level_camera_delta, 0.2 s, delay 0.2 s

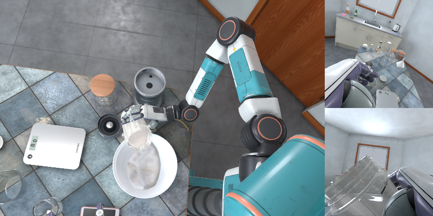R -4 964 242, -69 58 -44, -72 -62 30, 82, tips 16 -1 123, 20 100 120, 4 91 123, -13 91 120, -28 103 97. L -130 673 -39, -7 57 82, 98 -12 17, 93, tips 15 10 122, 21 -103 119, 4 -105 123, -13 -106 119, -28 -101 98. Camera 2013, 10 94 32, 99 -11 0

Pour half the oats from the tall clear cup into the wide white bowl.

R501502503516500505485t503548491i500478504m501487499r501498500l500500500 L501500500500500500500
